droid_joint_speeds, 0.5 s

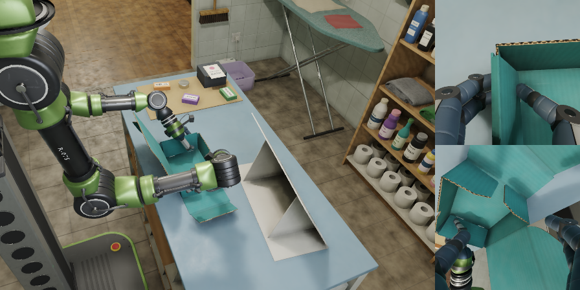R joints 12 2 97 56 -88 141, 473 -152 137, -23 49 -84, -76 -64 -16, 105, tips 0 -57 145, 12 55 146, -12 74 147. L joints -8 -5 91 41 -63 67, 532 103 33, 53 1 -85, -12 -99 -8, 18, tips 0 18 143, 12 -18 146, -12 -15 145. Torso joints 745. Base. Camera 142 -864 1025, 34 64 -69, 91 -42 6

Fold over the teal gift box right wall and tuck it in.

[-0.41, 0.03, 0.09, -0.41, -0.40, -0.93, 0.41, 0.000, 0.028, 0.001, 0.000, -0.027, 0.000, 0.000, -0.003, 0.000, 0.00, 0.00, -0.01, 0.00, 0.01, -0.02, 0.98, 0.000, 0.000, 0.000, 0.000, 0.000, 0.000, 0.000, 0.000, 0.000, 0.000, 0.000, 0.000, 0.000]
